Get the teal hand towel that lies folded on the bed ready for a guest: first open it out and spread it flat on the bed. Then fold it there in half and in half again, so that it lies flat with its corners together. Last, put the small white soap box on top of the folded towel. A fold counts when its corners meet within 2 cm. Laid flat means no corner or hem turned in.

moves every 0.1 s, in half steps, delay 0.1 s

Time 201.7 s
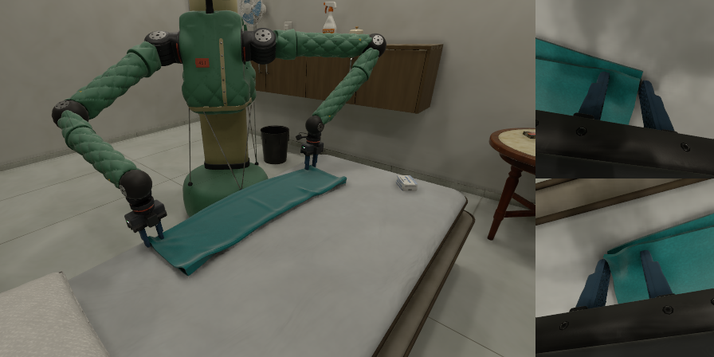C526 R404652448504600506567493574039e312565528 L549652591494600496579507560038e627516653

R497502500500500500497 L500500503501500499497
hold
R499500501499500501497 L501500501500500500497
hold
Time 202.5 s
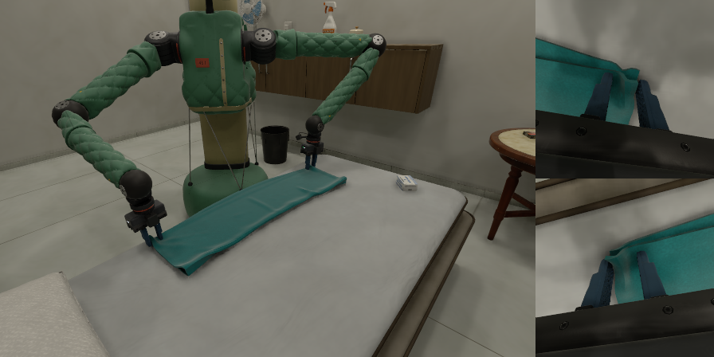C526 R404652448504600506566493574029e312566528 L549652591494600495579507560028e627516653

R497502500497500500497 L503500503501500499497
hold
R497500500499500501497 L500502503501500499497
hold
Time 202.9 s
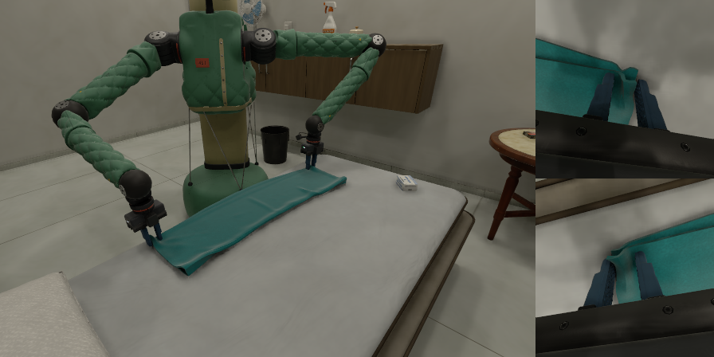C526 R404652448505600505566493574025e312566528 L549652591494600495579507560025e627516653

R497502500499500501497 L503500503501498499497
hold
R497502500500500500497 L503502503501500499497
hold
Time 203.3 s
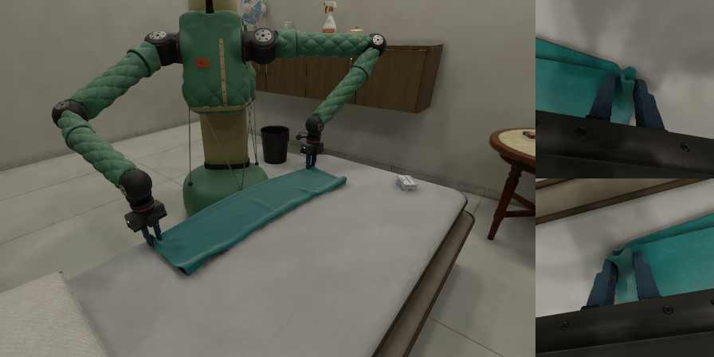C526 R404652448504600505566493574021e312566528 L549652591494600495579508561022e627516653

R497502500499500501497 L501500504500500497497
hold
R497500500499500501497 L503502503501500499497
hold
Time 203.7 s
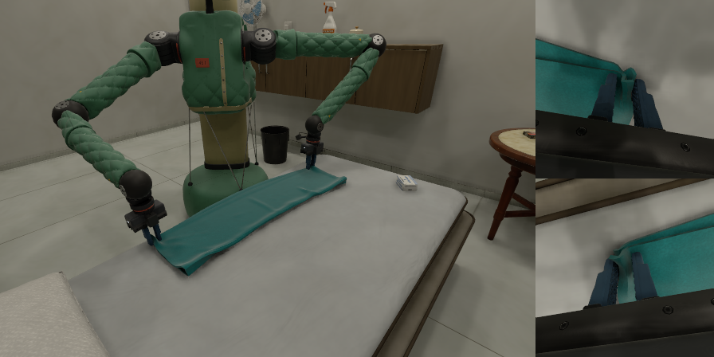C526 R404652448505600506566493574020e312566528 L549652591494600495579508561021e627516653

R496502499499500501497 L503500503501500499497
hold
R496502499499500501497 L504502504501500499497
hold
R496502499499500501497 L503502503500498497497
hold
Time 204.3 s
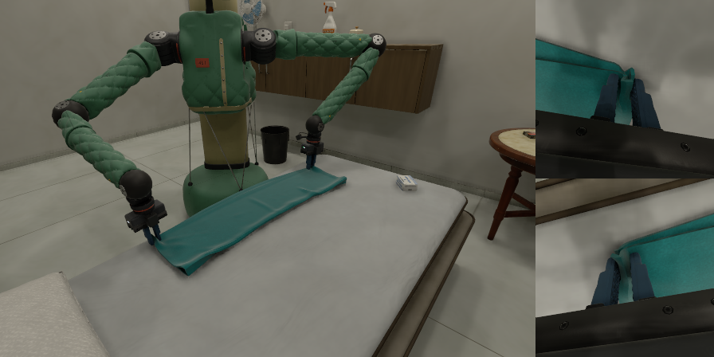C526 R404652448504600506566493574016e312566528 L549652591494600495579508560017e627516653

R496502499497500500497 L504502504503500497497
hold
R496502499499500501497 L504502504501500499497
hold
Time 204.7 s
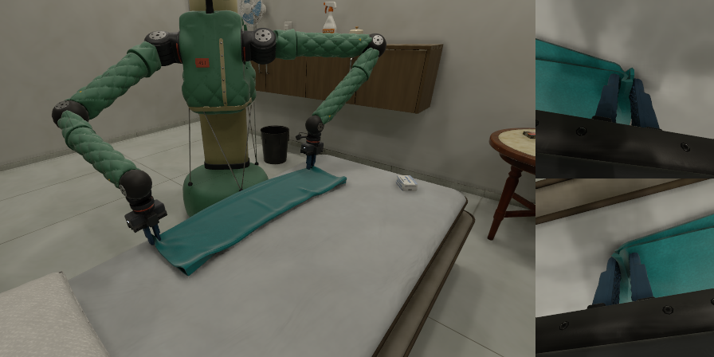C526 R404652448505600506566493575014e312566528 L549652591494600495579508561015e627516653

R496502499499500501497 L504502504501500496497
hold
L504502504501500499497
hold
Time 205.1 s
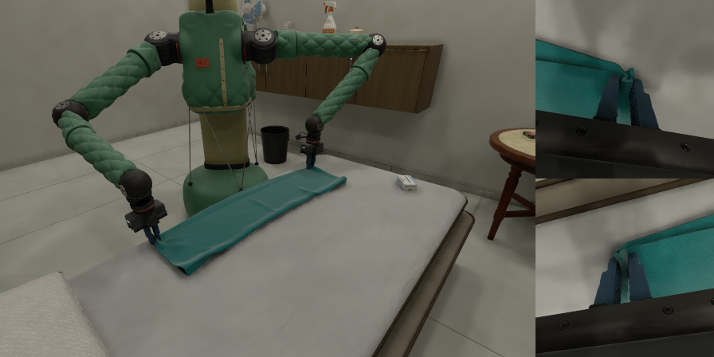C526 R405652448505600506566492575011e312566528 L549652591494600495579508560015e627516653

R494502497499500501497
R494502497499500501495 L504502504501498496493
L504502504501498496493
L504502504503500497494
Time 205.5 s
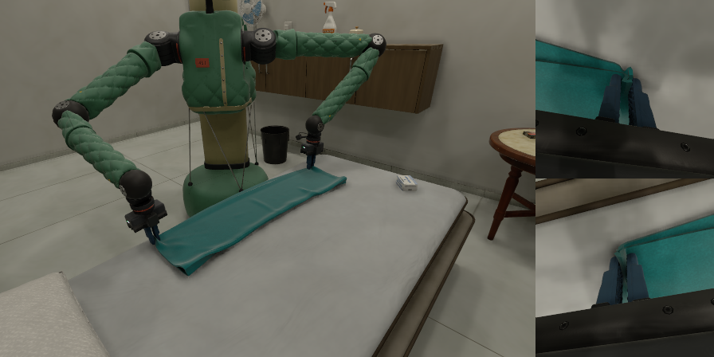C526 R405652448505600506566492575008e312566528 L549652591494600495579508561011e627516653

L504502504501500499494
L504502504501500499495
L504502504503500497495
L504502504503500497495
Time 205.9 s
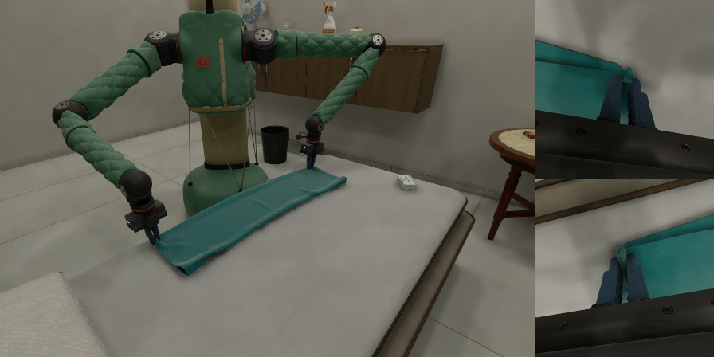C526 R405652448505600506566492575008e312566528 L548652591494600495579508561010e627516653

hold
hold
R497496497499502501500 L506498503499498499500
R501490496501502499500 L506492500499496501500
R506482494504502496500 L507484496499494504500
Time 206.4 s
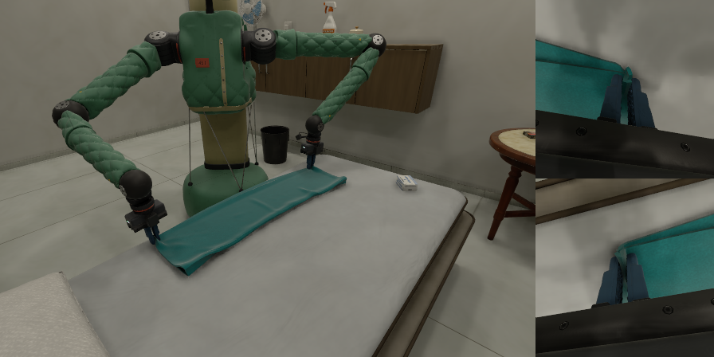C526 R405652448505600507566492575008e312566528 L548652590494600495579508561009e627516653

R510474493507502496500 L508476492496492507500
R514464492508502494500 L510468487493490510500e499480533
R518458490510504493500 L511462486492490511500
R521454487513504493500e530488482 L514458483492490511500
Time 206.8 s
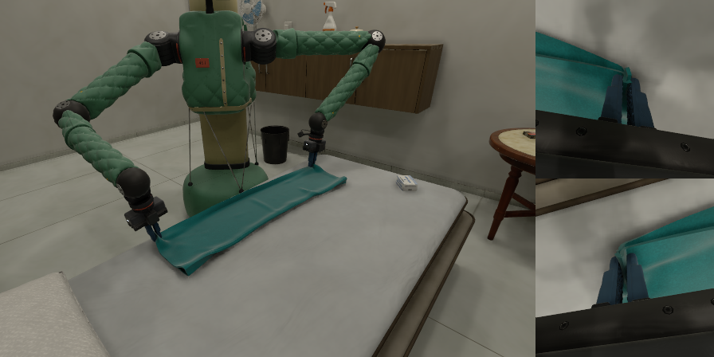C526 R407648447508599511567486573008e314565526 L550648589489599492576514564008e627511659

R524454484513502493500e537484477 L517454480492490511500
R525458483508502497500 L520456480497492508500
R524460482 L520458480500496506500
R525458480501500501500 L523458480501500504500
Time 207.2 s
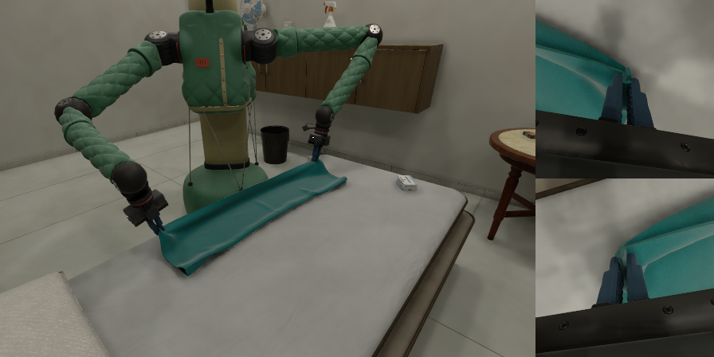C526 R412639444513597520568476570008e320562523 L553639584481597486569524569007e625505667

R525456480503500503500 L525456477e496492521
R527458482 L527456479501500501500
R528460483501500501500 L527458482501500501500
R527462479501500504500 L527458484503500503500
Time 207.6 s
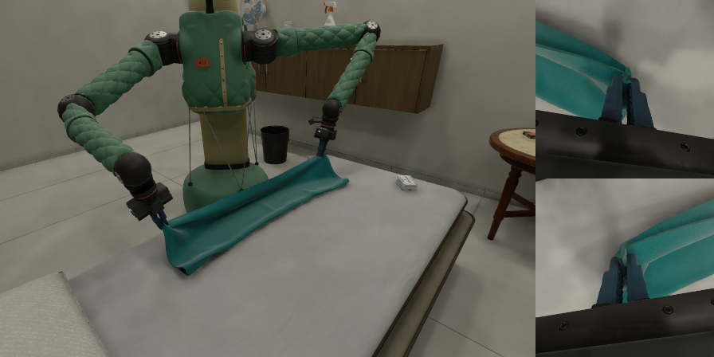C526 R419630439512597522568476569008e326558518 L559630579479597487568524569007e624501672

R528462477 L524460484
R528462477501500501500 L524464484501500501500
R527460479501500501500 L525462483503500503500
R528462480503500503500 L525460483
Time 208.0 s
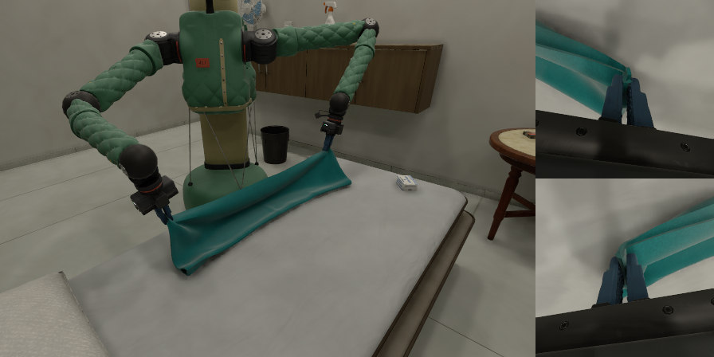C526 R424623435510597523569477569008e335554514 L564623576477597488568524569007e623498676

R528460477e555476479 L525460483501500501500
R528460477501500501500e552472482 L525462480501500501500
R524462479500500503500 L523464480501498501500
R525462477 L523464480501498501500
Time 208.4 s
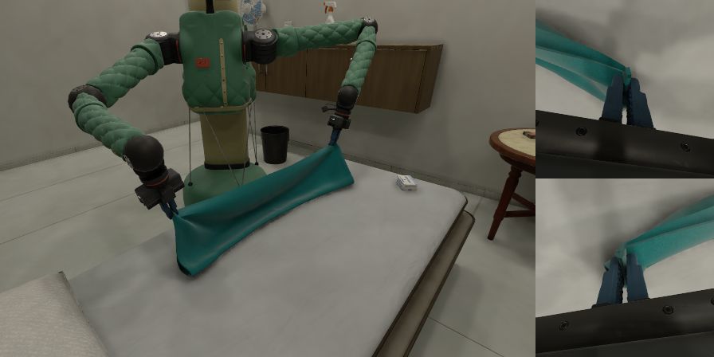C526 R431615429508596525569477568008e344549510 L570614571475596490568525569007e622497679

R527464479501500501500 L523466480501500501500
R527464479 L523464477501500501500
R530462479501500501500 L523462477501500501500e504514496
R528464477 L525462477501500501500
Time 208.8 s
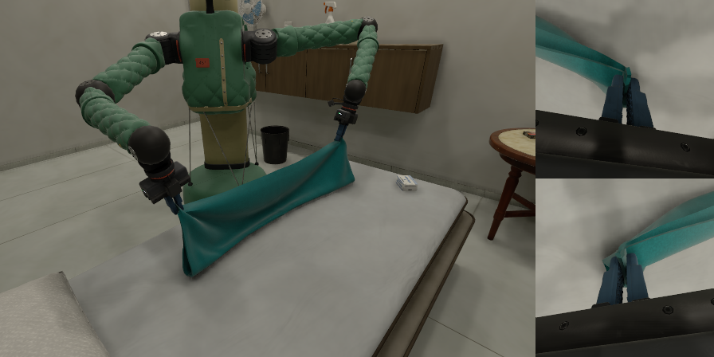C526 R437607424507596526569477568008e353544508 L575607566474596491567525570007e622497679

R527466476500500503500 L527466479
R527470476 L527466482
R528468477 L528464480501500501500
R528466477501502501500 L528462477
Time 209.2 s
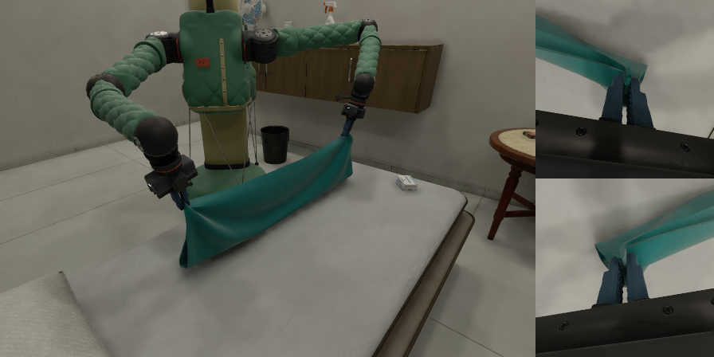C526 R443601419505596527570477568008e365539506 L580601562473596492567525570007e622498680

R528464475 L527464479501500501500
R530466476 L527466479
R525468477499500501500 L525470480
R520472483 L518474484501498501500
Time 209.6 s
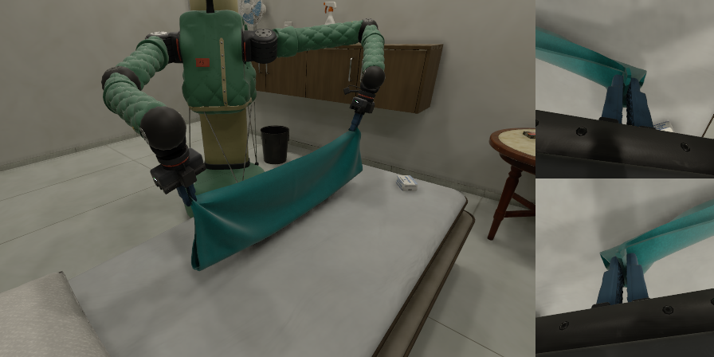C526 R451594413505596528570477567008e380534505 L588593556472596493567525570007e622499678

R516476487 L516476487
R510482493501500501500 L511480492
R507484496 L507486493
L504492499
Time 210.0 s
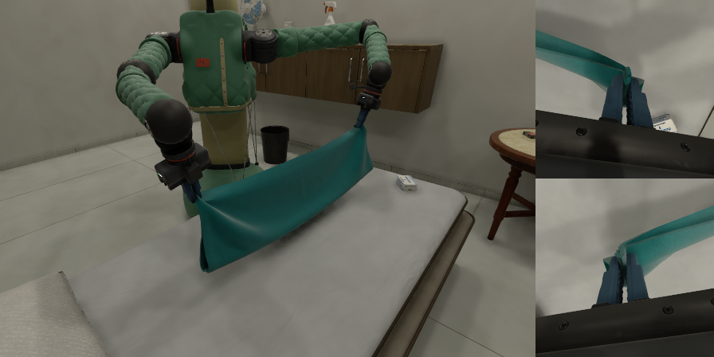C526 R455590409504596529570477567008e393529506 L592589553471596494566525571007e623499677

R497494506 L501494501
R496496507
hold
hold
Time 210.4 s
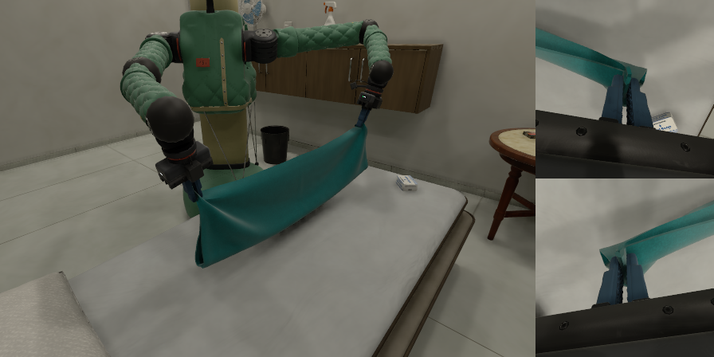C526 R455589409504596529570477567008e396528506 L592588553471596493566525571007e623500677

hold
hold
hold
R496496507
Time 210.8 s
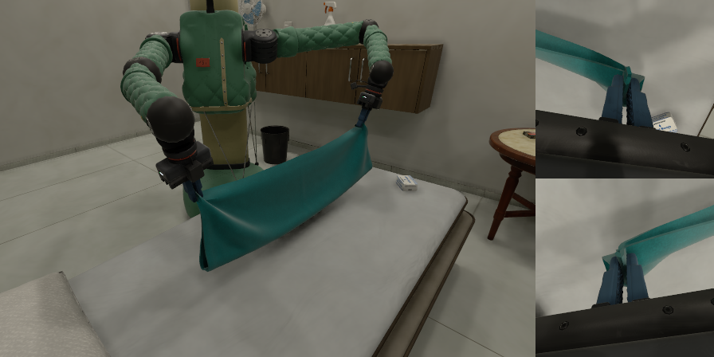C526 R456589409503596529570477567008e396528506 L592588553471596493566525571007e623499677

hold
hold
hold
hold
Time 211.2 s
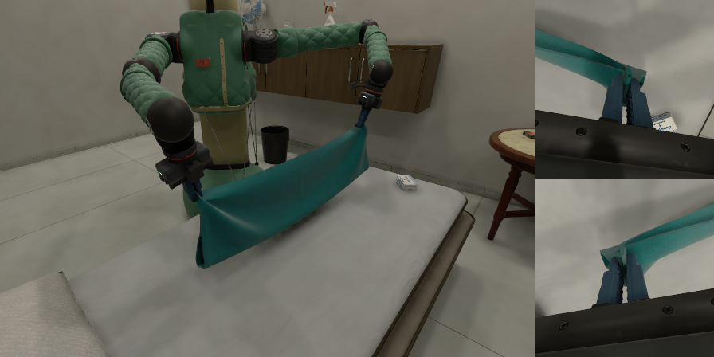C526 R455589409504596529570477567008e396528506 L592588553471596493566525571007e623500677

hold
hold
hold
hold
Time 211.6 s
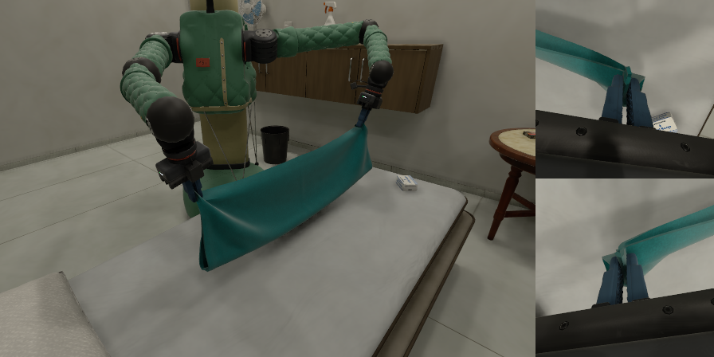C526 R455589409504596529570477567008e396528506 L592588553471596493566525571007e623500677

hold
hold
hold
hold
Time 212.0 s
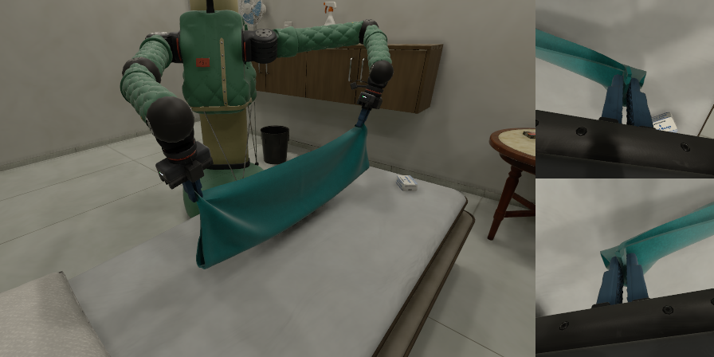C526 R455589409504596529570477567008e396528506 L592588553471596493566525571007e623500677

hold
hold
hold
R496500507 L499500501
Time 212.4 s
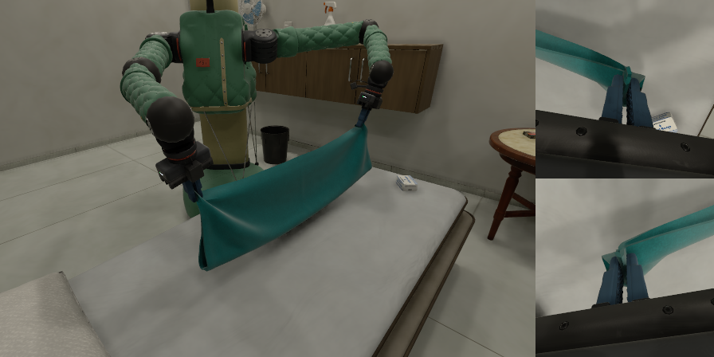C526 R455589409504596529570477567008e396528506 L592588553471596493566525571007e623500677

R494504508 L497504503
R493510510 L496510504
R492514511499500499500 L493516507
R489520511 L492524508499500499500
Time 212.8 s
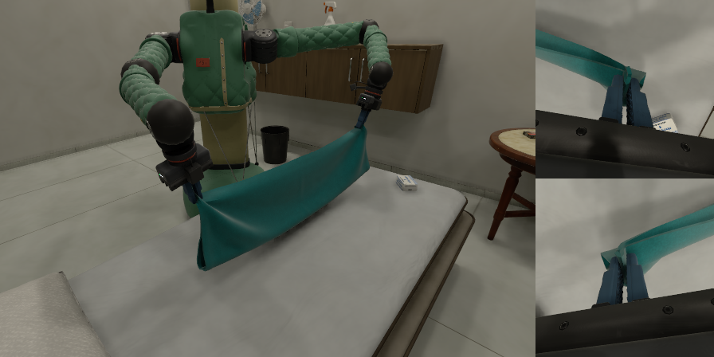C526 R455591409503596529570477567008e394529506 L592590553471596494566525571007e623500676

R486524511499500499500 L490528510
R487530516499500499500 L487532513499500499500
R484532516 L484532513e504512490
R484532516499500499500e486520503 L484530513499500499500
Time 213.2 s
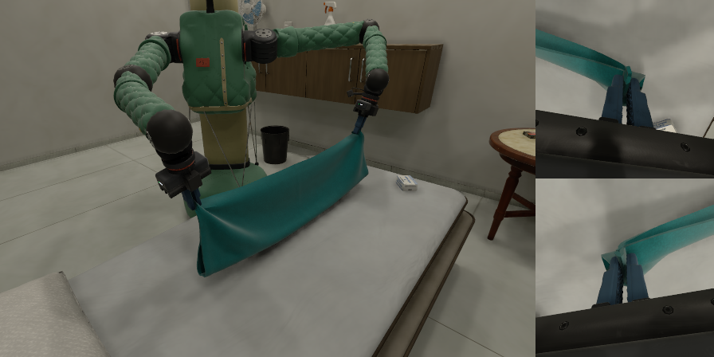C526 R453597411504596528570478568008e386534505 L590597555472596493566525571007e623499676

R482530518497500497500 L486528514497500497500
R479526518 L486528517
R479526518 L483524520
R480524523499502499500 L480524523499500499500
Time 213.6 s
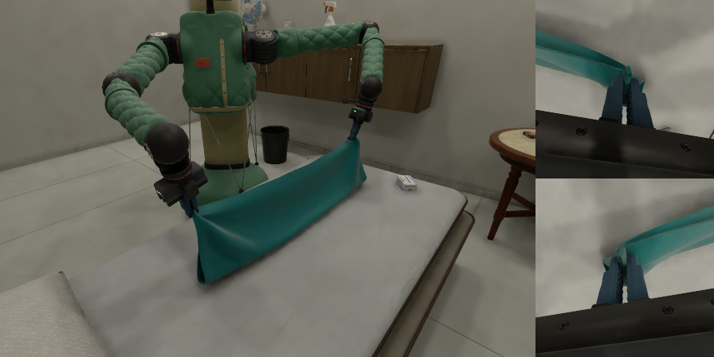C526 R450604415505596526570478568008e376539505 L587604558473596492567525570007e623500676

R479520527497500497500 L479524524499500496500
R476518527499500496500 L476520524
R475518525 L473516524499500499500
R475516525499500499500 L475514525497500497500
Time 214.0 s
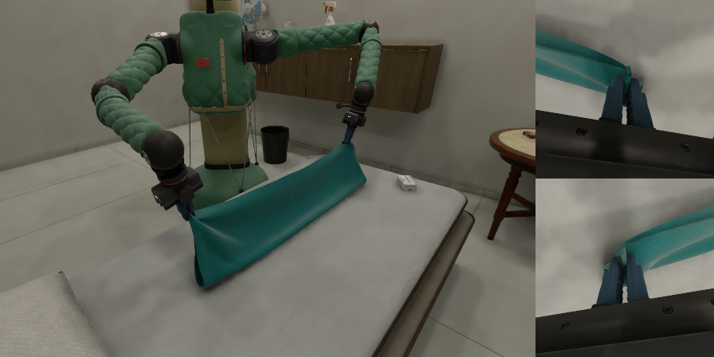C526 R445610420507597525569478568008e365544506 L582610562475596491567524570007e623499677

R472514525497500497500 L473514527
R473512524 L475512525499500499500
R473512524 L475510525499500499500
R472516525500500497500 L476512527499500499500
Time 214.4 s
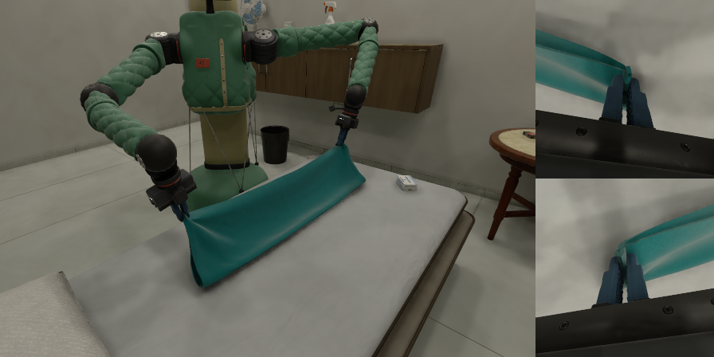C526 R440614425508597524569478569008e354548508 L576614568476597490568524570007e622498678

R472516525499500496500 L476514527499500499500
R472516525e470514510 L476516527497500497500
R473516527499500499500e470510510 L475518525
R476518524499500499500 L476520527
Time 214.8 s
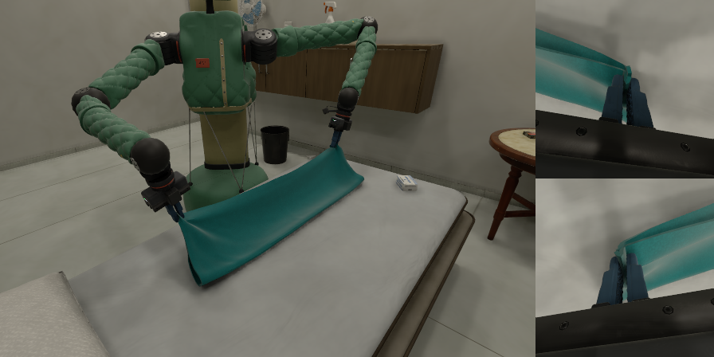C526 R435618429510597523569477569008e344552511 L572617572477597489568524569007e622496679

R475522523499500499500 L477522525499500499500
R476520524499500499500 L476522524
R475520523 L476522524499500499500
R477520523499500496500 L477522523497500497500e504514490
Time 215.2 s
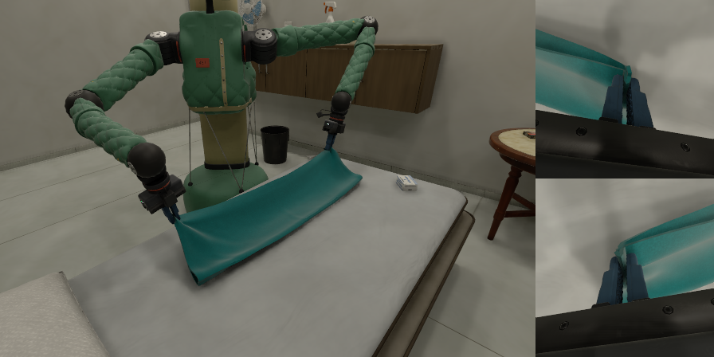C526 R429623435510597522568477569008e336554514 L566623578478597487568524569007e622496678

R475522523 L476522524
R476520521499500499500 L477522523499500499500
R479522521499500499500 L479522524
R479526521 L479524524500500497500
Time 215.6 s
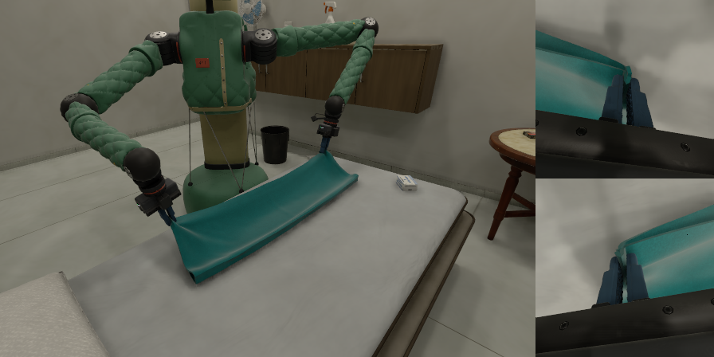C526 R424628440512597521568477570008e329558517 L561629583479597486569525569007e623498677

R477526520499500499500 L477524523499500496500
R476524518497500497500 L477524523
R479524518 L479524521499500499500
R480526520499500499500e484512513 L477526520497500497500
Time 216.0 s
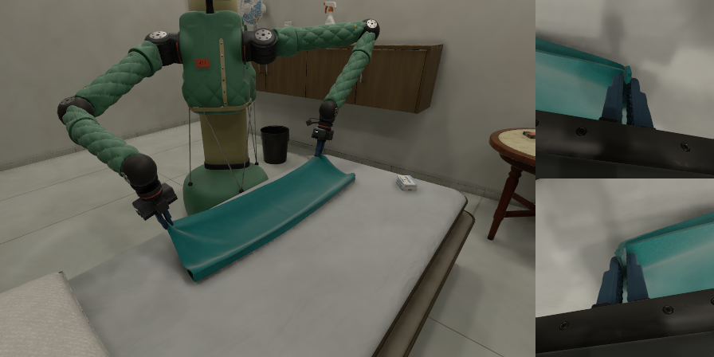C526 R419635444513597519568477570008e323561521 L556635588481597485569524568007e623500674

R477526520497500497500e480512514 L476526518
R479526518e484518516 L479524518499498499500
R482528518499500499500e489518514 L482524518499498499500
R484528518e490516513 L483524517497500497500
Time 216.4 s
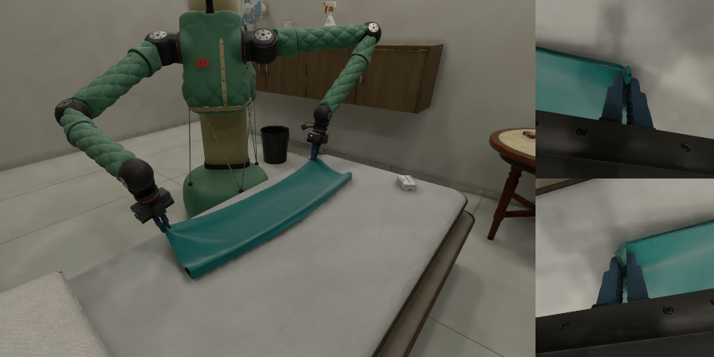C526 R415641448515597518567477570008e317564525 L552641592483597483569524568007e625503670

R486524517499500499500e492514511 L483524514
R487522516e494512508 L484522510
R489518511 L489516508
R492514508 L492512506
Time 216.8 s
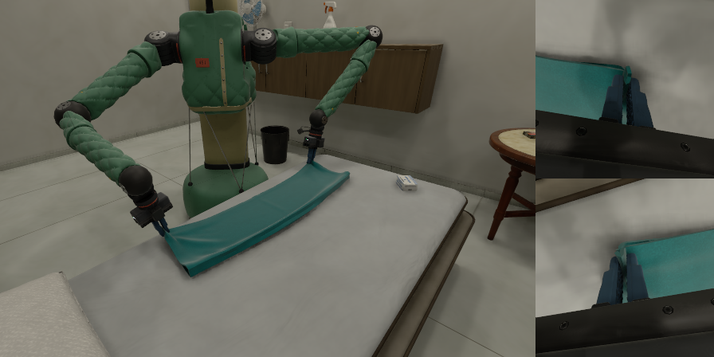C526 R412647452515597517567477570007e314566527 L548647594484597482569524568007e626507665

R492508506 L492508503
hold
hold
hold
